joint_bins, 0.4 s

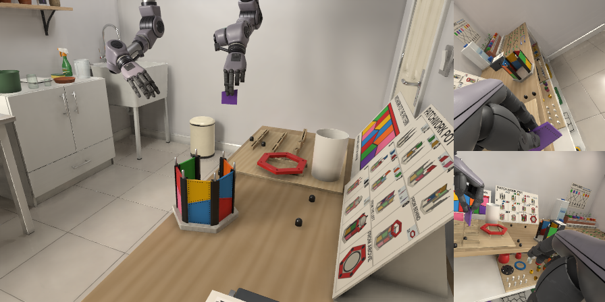R joints -7 -5 76 -124 63 111, 347 11 182, -17 43 -89, 64 73 24, 96, tips 15 -12 123, 26 105 124, 5 106 125, -16 106 122, -40 102 103. L joints -36 1 118 -12 -47 21, 269 300 203, 0 0 -100, -97 -25 0, 0, tips 15 -40 125, 21 -54 126, 5 -54 125, -12 -43 56, -28 -40 51. Torso joints 732. Base. Camera 1274 707 426, -85 -35 -39, -39 92 2

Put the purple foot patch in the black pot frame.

128 128 128 128 128 128 255 128 128 128 128 128 128 128 128 128 128 128 128 128 128 128 128 128 128 128 128 128 0 128 128 128 128 128 128 128 128 128 128 128 128 128 128 128 128 175 142 128
